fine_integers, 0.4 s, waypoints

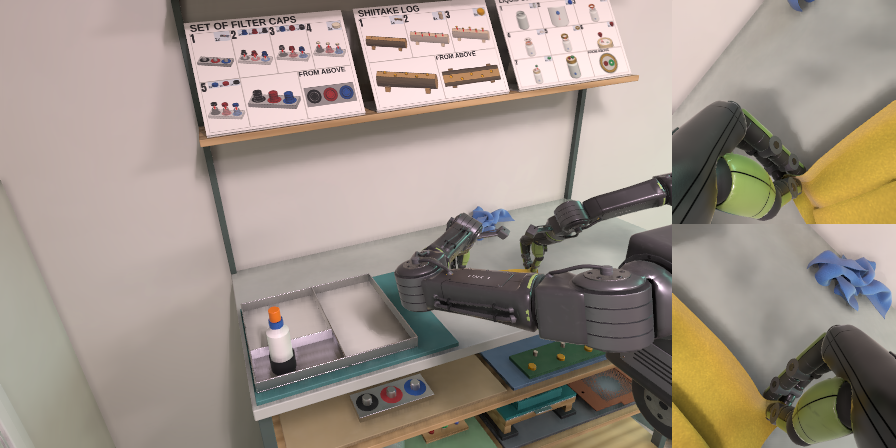R 556 -97 33, -1 0 -100, 100 1 -1, 0, tips 15 36 124, 24 47 124, 7 48 126, -10 41 57, -21 40 52. L 604 111 34, 0 1 -100, -96 28 0, 0, tips 15 -37 124, 25 -47 125, 6 -46 124, -10 -42 56, -22 -41 51. Base. Camera -330 694 699, 88 -23 -41, -28 -95 -9
55642,-9736,3288,-22057,-22307,142,0,1485,3566,12431,2381,4658,12447,671,4765,12586,-967,4073,5743,-2123,4049,5195,60401,11117,3402,-18766,25079,140,0,1512,-3705,12422,2511,-4676,12458,603,-4594,12424,-974,-4187,5641,-2155,-4100,5137,0,0,0

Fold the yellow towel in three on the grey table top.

54848,-9587,9270,-21968,-23060,-373,45,1900,6977,10715,1769,3139,11661,362,3083,11439,-1062,4216,5595,-2113,4117,5131,58895,11376,9533,-19010,24421,-605,0,1997,-7295,10621,1774,-3136,11691,392,-3107,11490,-1075,-4269,5571,-2123,-4097,5126,-25,-10,0
